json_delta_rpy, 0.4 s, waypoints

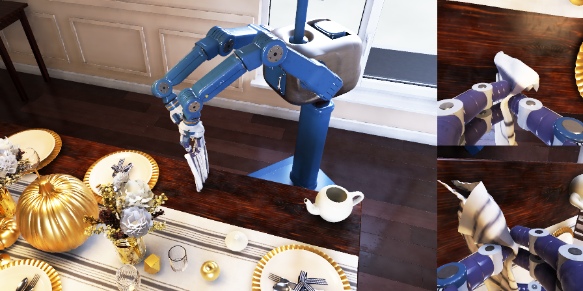R 593 90 243, -35 51 -79, -62 50 60, 0, tips 0 -5 147, 12 8 148, -12 8 148. L 644 159 244, 3 -2 -100, 74 -67 4, 0, tips 0 6 147, 12 -7 148, -12 -7 148. Camera 1003 1125 1220, -32 -66 -68, -89 46 -2

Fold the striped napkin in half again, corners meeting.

{"right": {"position": {"x": -6.2, "y": 6.0, "z": -3.9}, "rotation": {"roll": 1.0, "pitch": 1.9, "yaw": 0.6}, "thumb": {"thumb_x": 0.0, "thumb_y": 16.8, "thumb_z": -8.3}, "index": {"index_x": 0.0, "index_y": -12.8, "index_z": -5.4}, "middle": {"middle_x": 0.0, "middle_y": -12.8, "middle_z": -5.7}}, "left": {"position": {"x": -5.2, "y": 6.0, "z": -3.5}, "rotation": {"roll": 0.0, "pitch": -0.2, "yaw": 0.0}, "thumb": {"thumb_x": 0.0, "thumb_y": -17.9, "thumb_z": -9.2}, "index": {"index_x": 0.0, "index_y": 14.3, "index_z": -6.6}, "middle": {"middle_x": 0.0, "middle_y": 14.3, "middle_z": -6.6}}}
